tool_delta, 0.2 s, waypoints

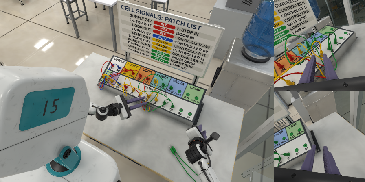R 327 830 408, 40 61 68, 53 45 -72, 23. L 44 864 608, 85 24 47, 40 30 -87, 23. Base. Camera 981, 0 79 62, 100 0 0

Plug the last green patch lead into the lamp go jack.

R486502491495489524500 L481445465509494500500 B500500500
